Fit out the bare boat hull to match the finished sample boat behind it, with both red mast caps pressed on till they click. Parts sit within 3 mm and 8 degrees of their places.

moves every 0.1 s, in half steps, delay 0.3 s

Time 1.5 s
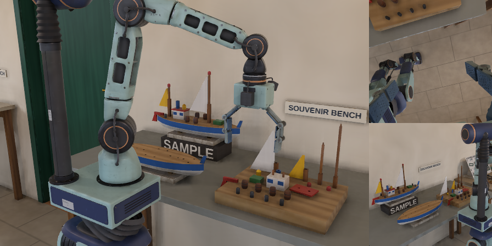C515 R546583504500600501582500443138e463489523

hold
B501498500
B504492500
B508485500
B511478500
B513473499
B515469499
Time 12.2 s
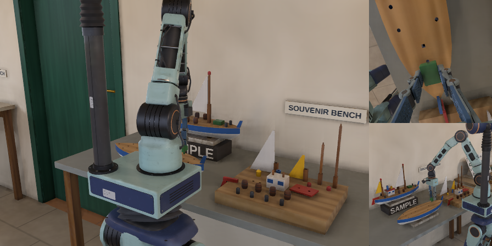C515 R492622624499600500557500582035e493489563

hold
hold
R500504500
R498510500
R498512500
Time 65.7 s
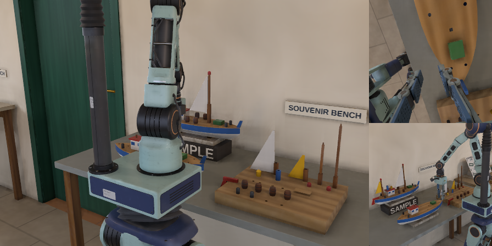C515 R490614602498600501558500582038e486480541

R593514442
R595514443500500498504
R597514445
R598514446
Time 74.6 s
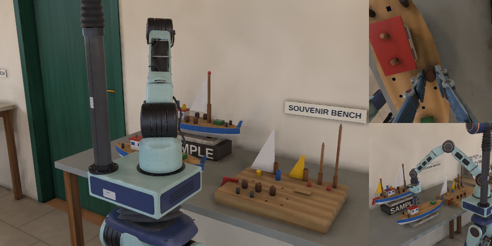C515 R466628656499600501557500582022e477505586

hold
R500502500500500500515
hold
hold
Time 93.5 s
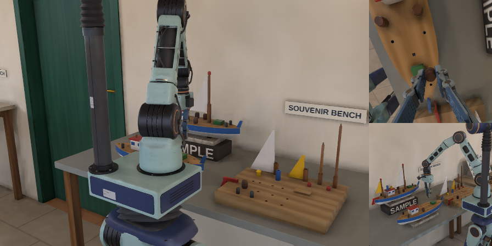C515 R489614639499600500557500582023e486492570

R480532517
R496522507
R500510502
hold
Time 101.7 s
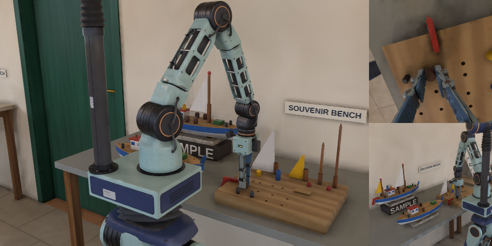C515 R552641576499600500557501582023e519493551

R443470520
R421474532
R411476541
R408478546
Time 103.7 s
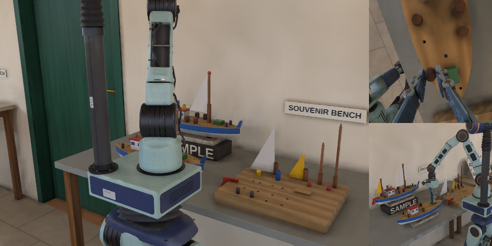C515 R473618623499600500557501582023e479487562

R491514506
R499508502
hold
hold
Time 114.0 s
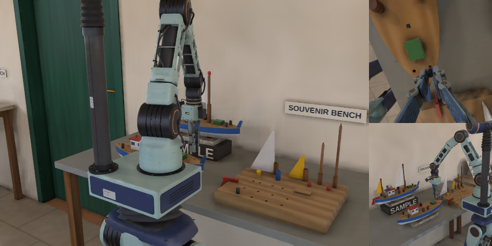C515 R506623621499600500558500582012e492489563

R500508500
R500508498
R500512500
R500516500
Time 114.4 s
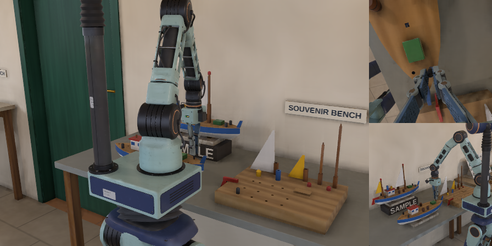C515 R506626621499600500558500582012e492490565

R500520500
R500514500
hold
hold
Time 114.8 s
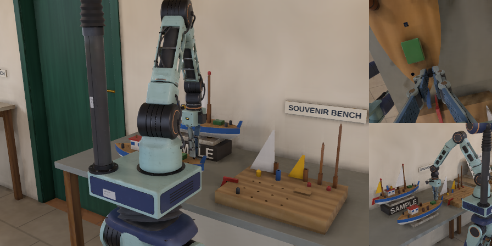C515 R506629621499600500558500582012e493491567

R500502500500500500515
hold
hold
hold
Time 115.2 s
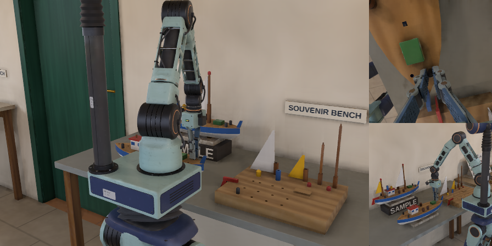C515 R506630621499600500558500582012e493491567

hold
hold
hold
hold
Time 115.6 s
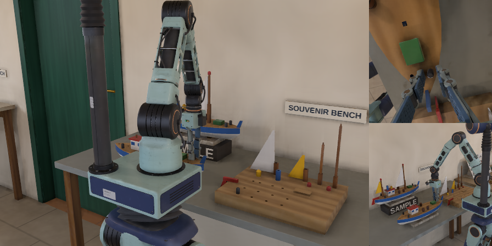C515 R506630621499600500558500582028e493492567

R500482500
R501464498
R506448490
R514442480
R529456460
R544476437
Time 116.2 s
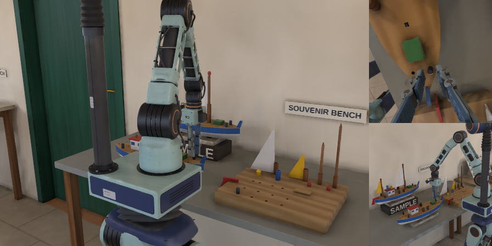C515 R507623620499600500558500582028e492488562

R553496423
R559508415500500500505
R561518415
R560522413
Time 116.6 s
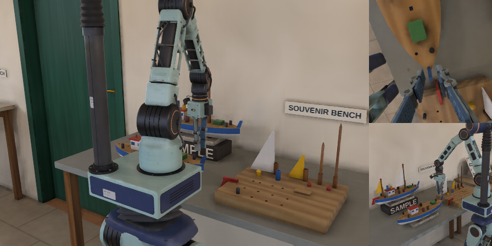C515 R515617608499600501558500582028e492484551

R557526415498498500497
R558528417
R558530417
R556530418
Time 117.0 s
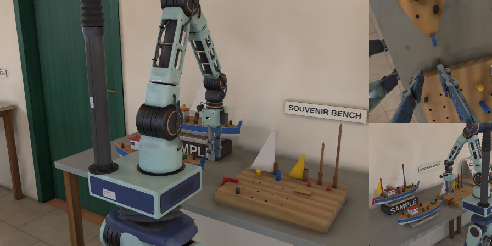C515 R528621589498600501557500582030e497482545

R552534421
R546536431e538512503
R533538450
R516532475
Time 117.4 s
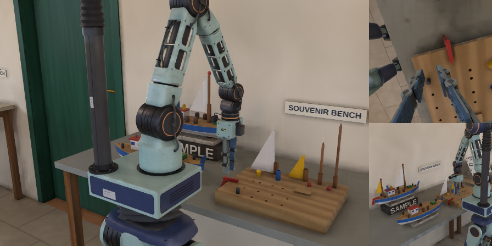C515 R540628572498600501557500582030e504484542

R506520492
R501510498
R500504500
hold
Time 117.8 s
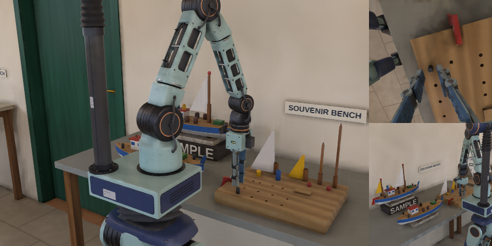C515 R545635565498600501557500582030e511486544

hold
hold
R500512500
R498524500500502498500
R500530502
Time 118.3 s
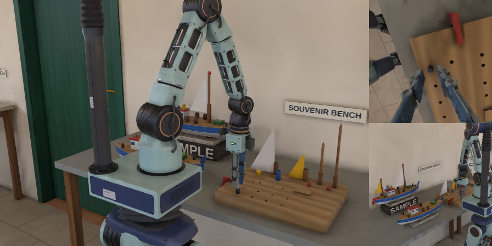C515 R545636565499600500557500582030e512487545

R500528500
R500516500
R500504500
hold
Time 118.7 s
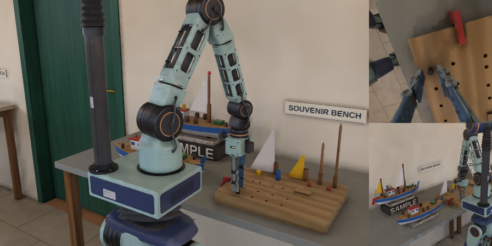C515 R545641565499600500558500582030e516490548

R500500500500500500477
hold
hold
hold
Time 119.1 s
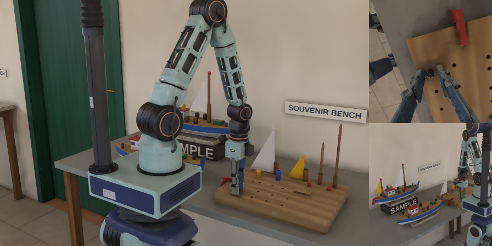C515 R544642565500600500558500582030e516490548

hold
hold
hold
hold
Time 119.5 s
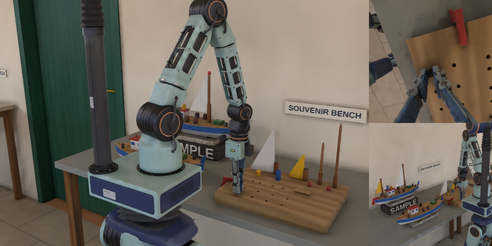C515 R545642565500600500558500582013e516490548

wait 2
R500486500
R498470500
R490460509
R478460520
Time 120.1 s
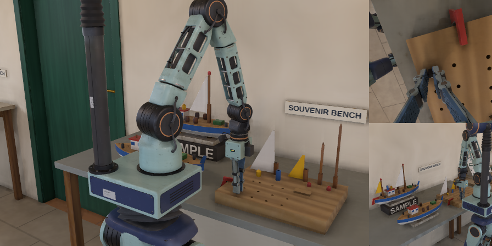C515 R544642565499600500558500582012e516490548

R458462537
R440466550
R430468559
R425472564
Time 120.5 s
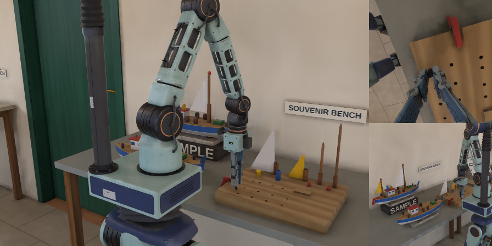C515 R541633568500600500558500582012e506485545

R426474566
R428474566
R428474568
R429476569
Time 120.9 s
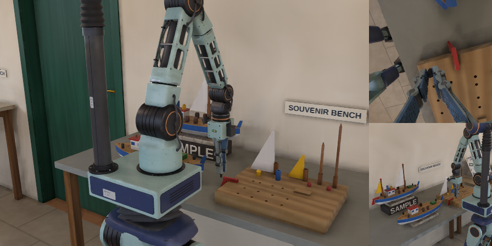C515 R526627581500600500558500582012e495482545

R432478573
R438482573
R450490570
R458498564
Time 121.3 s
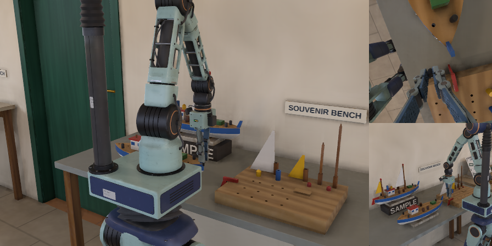C515 R511621596500600500558500582012e489482547

R474508546
R489518523
R498516509
R500508502
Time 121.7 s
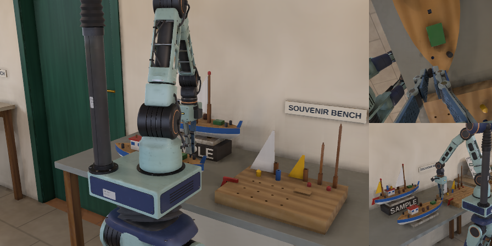C515 R500619610500600499558501582012e488484554

R502504500
hold
hold
hold
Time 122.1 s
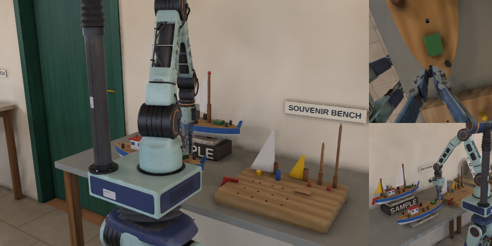C515 R499622612499600500558500582012e488485556

R500508500
R498516500
R499516502e495506514
R500512502
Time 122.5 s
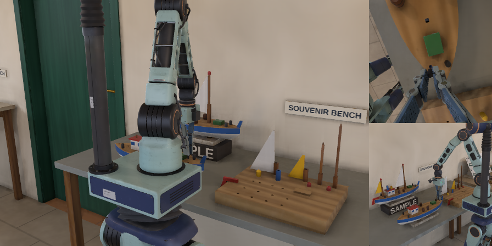C515 R500623612499600500558500582012e488485557

R502510500
R502510500
R500508500
R498510500
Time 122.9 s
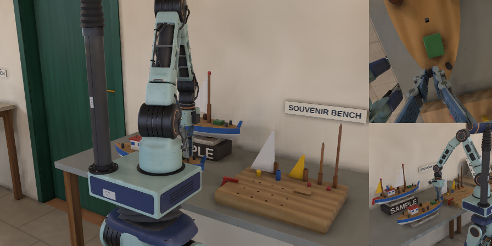C515 R500626612499600500558500582012e488487559

R498516500
R500520500
R500514500
hold
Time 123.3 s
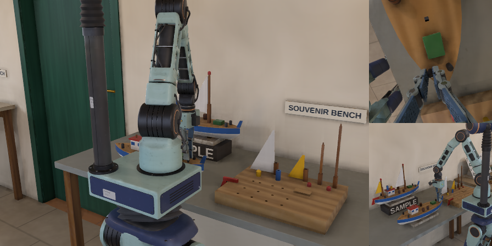C515 R499628612500600500558500582012e488488561

hold
R500502500500500500515
hold
hold
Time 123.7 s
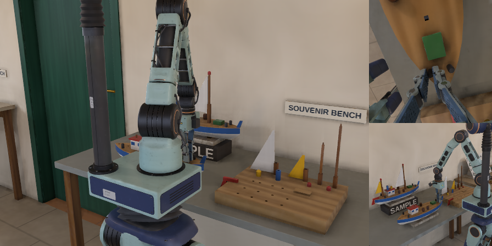C515 R499630612500600500558500582012e489488562

R500500500
hold
hold
hold
